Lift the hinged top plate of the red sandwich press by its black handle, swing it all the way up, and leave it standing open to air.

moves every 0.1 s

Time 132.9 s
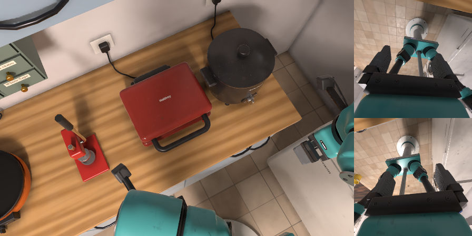C572 R566650281500600500591500541094 L481652246500600500591500541094

hold
R500501500
R499504500501499500500
R498507499502498500500
R496510499502498499500
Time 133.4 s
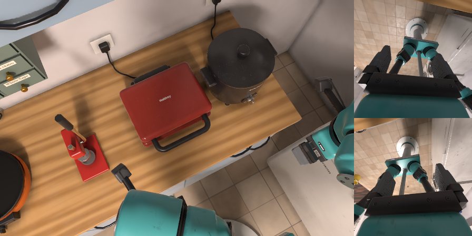C572 R566651281500600501590499543094 L481652246500600500591500541094

R494514500503497499500
R491518501504495499497
R490522500505495498500
R489526500506494498500
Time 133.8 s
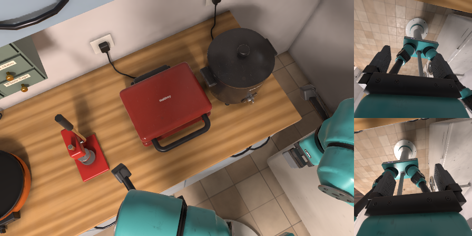C572 R562659281503600507588494548091 L481652246500600500591500541094

R490528499506493498500
R489530499507493498496
R487532500508492498500
R486534502508491498500
